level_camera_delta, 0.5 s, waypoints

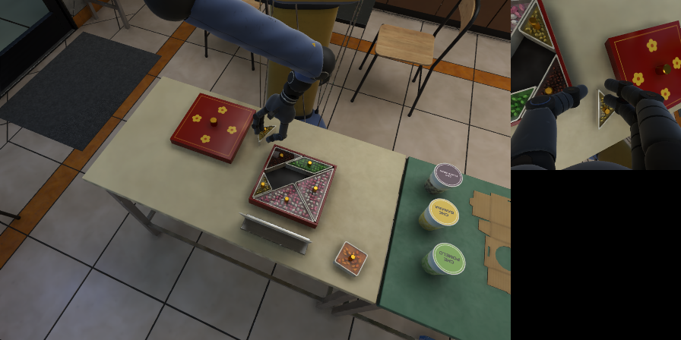R 36 903 654, -39 91 -11, -69 -21 69, 28, tips 0 -26 177, 15 24 178, -15 25 178. Base. Camera 1817, 0 88 48, 100 0 0

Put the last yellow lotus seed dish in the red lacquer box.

R501526565500522499501t500499500i500500500m500500500 B500500500
